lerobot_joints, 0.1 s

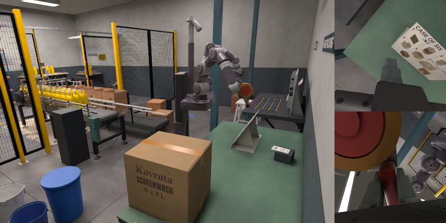R joints 40 9 29 110 -125 -107 -16, 315 -172 563, 2 100 -4, -75 -1 -66, 26. L joints 15 -8 10 122 0 36 -1, 387 277 502, 32 9 -94, 25 -97 0, 0. Torso joints 821. Base. Camera 286 -1763 806, -30 91 -29, 95 30 -3
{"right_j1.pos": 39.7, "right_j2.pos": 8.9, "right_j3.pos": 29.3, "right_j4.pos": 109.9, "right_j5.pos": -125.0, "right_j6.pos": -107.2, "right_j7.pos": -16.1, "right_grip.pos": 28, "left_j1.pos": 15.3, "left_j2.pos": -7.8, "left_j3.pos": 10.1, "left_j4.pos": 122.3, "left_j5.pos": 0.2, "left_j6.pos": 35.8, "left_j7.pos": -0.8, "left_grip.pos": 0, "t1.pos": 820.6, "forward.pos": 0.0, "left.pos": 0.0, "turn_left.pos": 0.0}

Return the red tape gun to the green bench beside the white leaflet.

{"right_j1.pos": 39.9, "right_j2.pos": 8.7, "right_j3.pos": 29.4, "right_j4.pos": 110.0, "right_j5.pos": -125.1, "right_j6.pos": -107.4, "right_j7.pos": -16.7, "right_grip.pos": 0, "left_j1.pos": 15.2, "left_j2.pos": -8.1, "left_j3.pos": 10.1, "left_j4.pos": 122.5, "left_j5.pos": 0.2, "left_j6.pos": 35.8, "left_j7.pos": -0.7, "left_grip.pos": 0, "t1.pos": 820.7, "forward.pos": 30.0, "left.pos": 39.2, "turn_left.pos": 0.6}
